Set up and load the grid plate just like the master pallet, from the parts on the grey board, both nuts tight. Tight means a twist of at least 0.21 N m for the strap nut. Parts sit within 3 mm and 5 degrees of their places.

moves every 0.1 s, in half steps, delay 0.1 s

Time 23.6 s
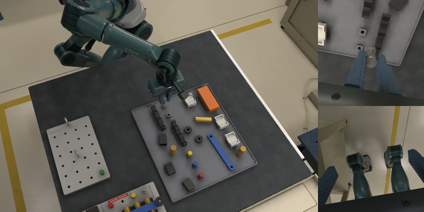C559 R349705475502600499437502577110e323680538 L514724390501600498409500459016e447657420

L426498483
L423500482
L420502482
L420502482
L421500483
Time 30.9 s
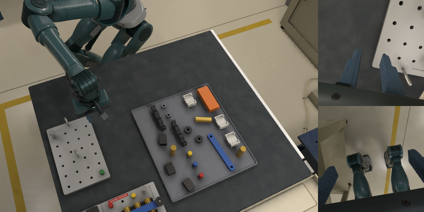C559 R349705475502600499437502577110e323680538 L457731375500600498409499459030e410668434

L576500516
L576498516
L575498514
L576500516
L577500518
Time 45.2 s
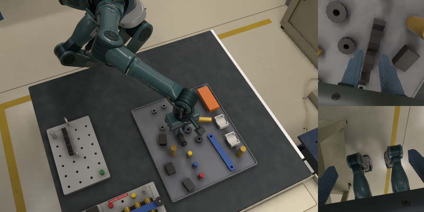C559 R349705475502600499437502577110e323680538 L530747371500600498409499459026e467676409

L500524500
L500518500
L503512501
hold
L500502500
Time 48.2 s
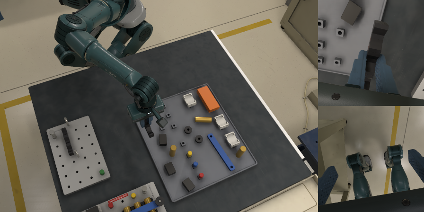C559 R349705475502600499437502577110e323680538 L497731370500600498409500458015e438668417

L421498495
L421498495
L421498495
L420500496e459500528
L420502496500502500500
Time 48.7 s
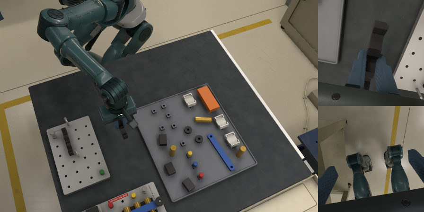C559 R349705475502600499437502577110e323680538 L475731368500600498409500459015e423669423

L420500496
L420500493
L419500494
L418502497
L418506497
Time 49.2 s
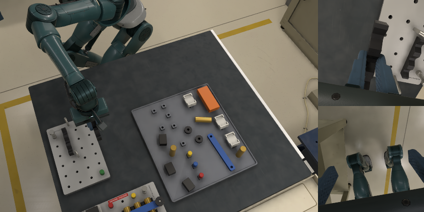C559 R349705475502600499437502577110e323680538 L453731366501600498409500459015e413671430

L424514496
L453540496
L480564498
L496568500
L501554502
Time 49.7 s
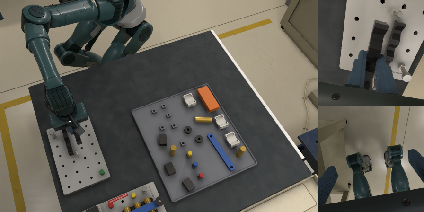C559 R349705475502600499437502577110e323680538 L437739365500600499409500459015e407677433

L502538499
L502526499
L500512500
hold
hold
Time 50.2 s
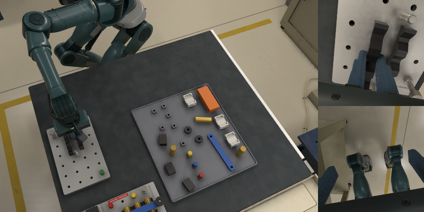C559 R349705475502600499437502577110e323680538 L437749365500600498409500459015e406681432

L500500500
L497502499
hold
L500504500
L500504500
hold
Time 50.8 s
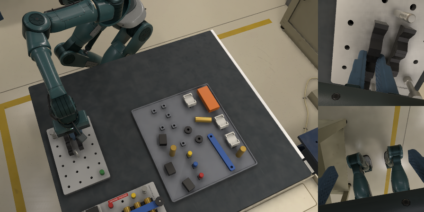C559 R349705475502600499437502577110e323680538 L437750365500600498409500459015e406682432

hold
hold
L500500500
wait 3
L500502500
L500504500
L500508500
L500508500
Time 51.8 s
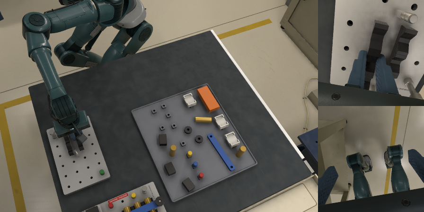C559 R349705475502600499437502577110e323680538 L437751365500600498409500459015e406682432

L500510500
L500508500
L500506500
L500504500
hold
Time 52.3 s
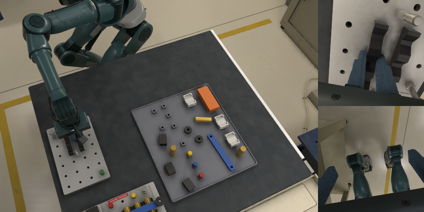C559 R349705475502600499437502577110e323680538 L437753365500600498409500459015e406683432

hold
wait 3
L500500500500500500514
L500500500500500500511
hold
hold
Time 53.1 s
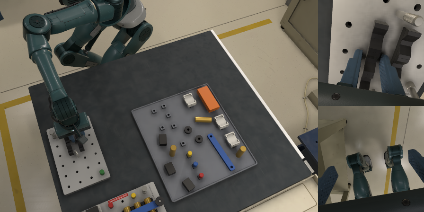C559 R349705475502600499437502577110e323680538 L437753365500600499409500459029e406684432

hold
hold
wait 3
L500492500500500500504
L500480500
L497464499
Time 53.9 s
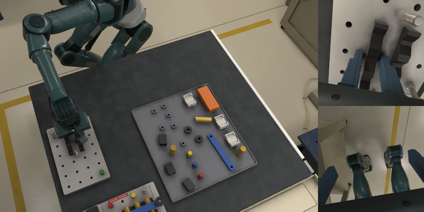C559 R349705475502600499437502577110e323680538 L437752365500600499409500459030e406683432

L497452499
L500436500
L504428500
L526438507e512460504
L550460516
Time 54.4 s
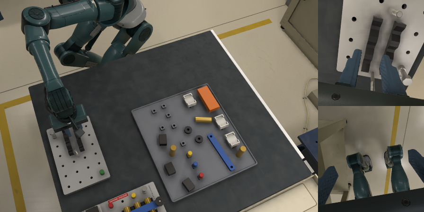C559 R349705475502600499437502577110e323680538 L437738365500600498409500459030e407677434

L566480522
L571496524
L576500523
L576502523
L576502523
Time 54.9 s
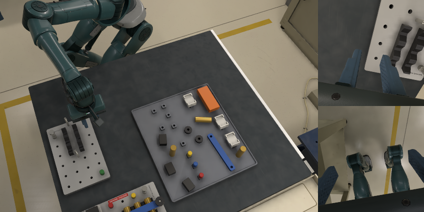C559 R349705475502600499437502577110e323680538 L454732371500600498409499459030e411670432

L573500523
L573500525
L574500527
L575500529
L574500527
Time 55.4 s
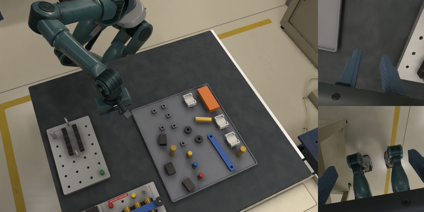C559 R349705475502600499437502577110e323680538 L474733378500600498409499459030e418667428

L574498527
L575500529
L575498526e548484482
L573498523
L573498523
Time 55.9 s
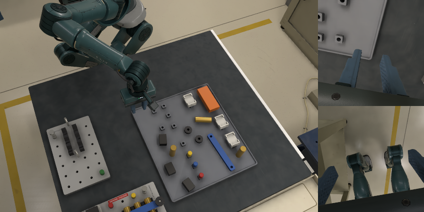C559 R349705475502600499437502577110e323680538 L494732386500600498409499459030e430663423

L574500524
L574498524
L573498523
L573498523
L574500524500498500500
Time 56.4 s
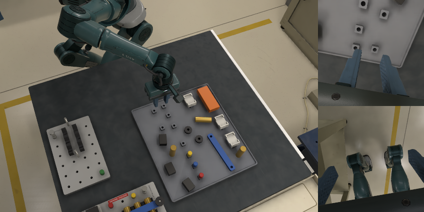C559 R349705475502600499437502577110e323680538 L515732393500600498409499459030e445661418

L573498525
L573498525
L575498526
L577498525
L577498525
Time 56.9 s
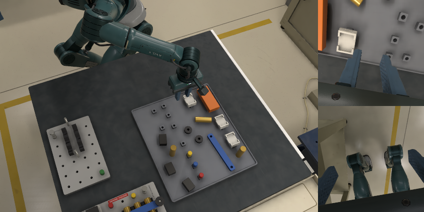C559 R349705475502600499437502577110e323680538 L535731400500600498409499459030e462661416

L579500524
L576502523
L573504523
L559510519
L541518517
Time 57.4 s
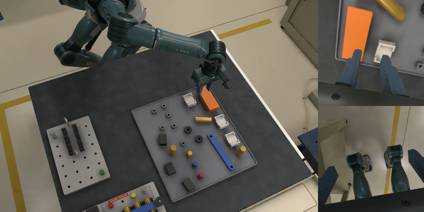C559 R349705475502600499437502577110e323680538 L556732407500600499409499459030e481665416

L522522510
L509520504
L503512501
hold
hold
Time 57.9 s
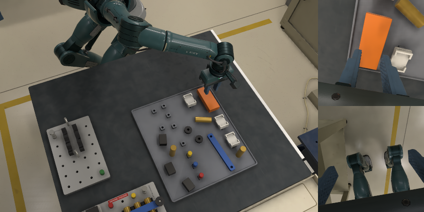C559 R349705475502600499437502577110e323680538 L562736410500600498409499459030e487668417

L499504498500500500530
L499508498
L499512498
L499516498
L499520498
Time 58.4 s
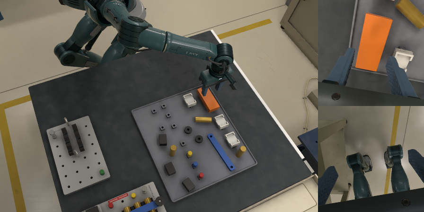C559 R349705475502600499437502577110e323680538 L561738410500600498409499459054e487668417

L500522500
L500522500
L499522498
L499522498
L500522500
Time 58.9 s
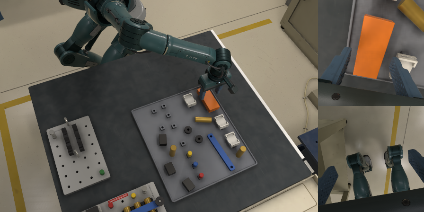C559 R349705475502600499437502577110e323680538 L561744409500600498409499459060e488670416

L501520502
L500518500
L499514498
L499508498
L500502500
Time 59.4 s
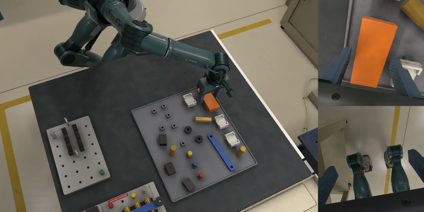C559 R349705475502600499437502577110e323680538 L561749409500600498409499459060e489671416

hold
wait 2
L500500500500500500460
L500500500500500500460
L500500500500500500460
L500500500500500500460
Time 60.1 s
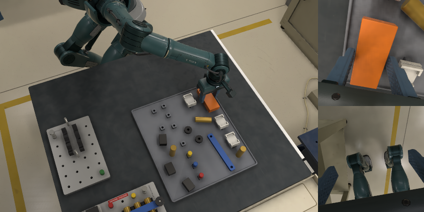C559 R349705475502600499437502577110e323680538 L561749409500600498409499459046e489671416

L500500500500500500490
L500500500500500500490
L500500500500500500490
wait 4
L500494500
L500488500
L502478499
L502470499
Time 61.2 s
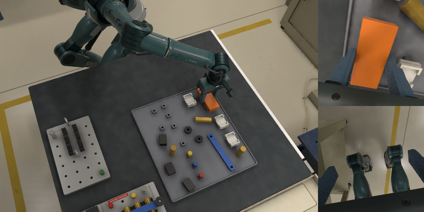C559 R349705475502600499437502577110e323680538 L561748409500600498409499459045e489671416

L500460500
L500454500
L499456498
L499464498
L500476500
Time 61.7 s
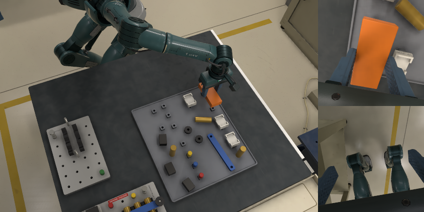C559 R349705475502600499437502577110e323680538 L561738409500600498409499459045e487668417

L498486501
L500492500
hold
hold
hold
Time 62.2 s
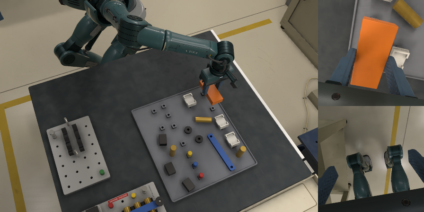C559 R349705475502600499437502577110e323680538 L561734409500600498409499459045e487667417

L489500497
L480500494
L466498488
L454500484
L441500481
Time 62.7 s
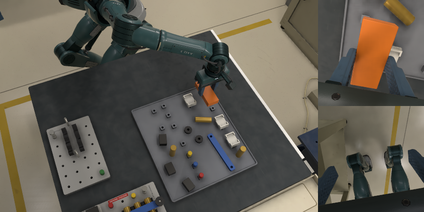C559 R349705475502600499437502577110e323680538 L556734407500600498409499459045e483666416

L431500480
L425500478
L424500477
L426500476
L424502477
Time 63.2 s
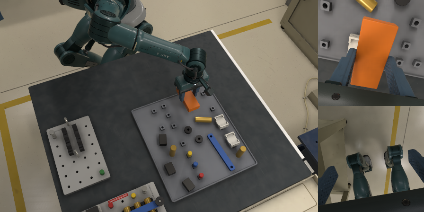C559 R349705475502600499437502577110e323680538 L537735400500600498409500459045e466662415

L424502477
L423500475
L424500477
L426500476
L427500475
